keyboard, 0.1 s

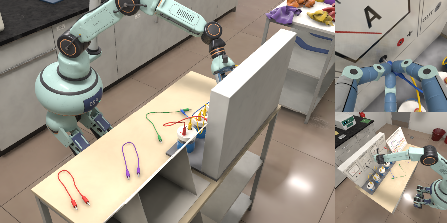R 265 760 1110, 32 66 -68, -80 57 18, 5, tips 0 -9 143, 10 4 144, -11 4 145. Base. Camera 984, 1 61 79, 100 -2 0

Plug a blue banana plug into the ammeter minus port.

> d1 x5
